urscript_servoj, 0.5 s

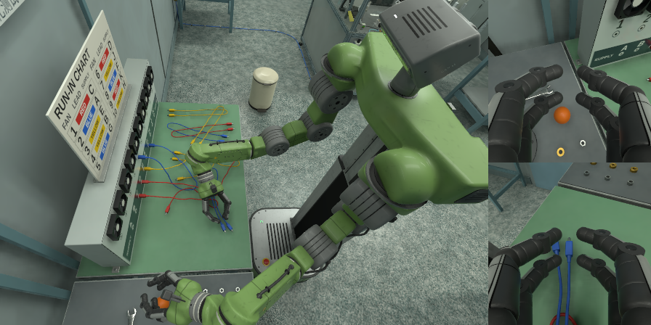R joints -12 -5 61 38 103 -129 43, 440 89 55, -34 76 -55, 91 41 -1, 15, tips 18 -16 146, 18 16 146, -18 16 146, -18 -18 147. L joints 33 -19 90 45 70 -93 71, 619 348 217, 78 -28 -56, -34 -94 0, 15, tips 18 16 146, 18 -16 147, -18 -16 147, -18 16 146. Torso joints 701. Base. Camera 473 432 941, -13 -55 -82, -99 7 11
servoj([-0.2092, -0.0797, 1.0624, 0.6666, 1.7976, -2.2448, 0.7578]) # right
rq_move(224) # right
set_thumb([0.018, -0.016, 0.146]) # right
set_index([0.018, 0.016, 0.146]) # right
set_middle([-0.018, 0.016, 0.146]) # right
set_ring([-0.018, -0.018, 0.147]) # right
servoj([0.5736, -0.3285, 1.5693, 0.7854, 1.2269, -1.6314, 1.2441]) # left
rq_move(225) # left
set_thumb([0.018, 0.016, 0.146]) # left
set_index([0.018, -0.016, 0.147]) # left
set_middle([-0.018, -0.016, 0.147]) # left
set_ring([-0.018, 0.016, 0.146]) # left
set_torso([0.701])
set_base([0.000, 0.000, 0.0000])

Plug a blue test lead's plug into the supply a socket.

servoj([-0.1666, -0.0956, 1.2733, 0.5973, 1.9587, -2.4338, 0.9740]) # right
rq_move(223) # right
set_middle([-0.018, 0.016, 0.147]) # right
set_ring([-0.018, -0.016, 0.146]) # right
servoj([0.5732, -0.3276, 1.5687, 0.7848, 1.2262, -1.6309, 1.2441]) # left
rq_move(224) # left
set_thumb([0.018, 0.016, 0.147]) # left
set_base([0.000, 0.000, 0.0002])
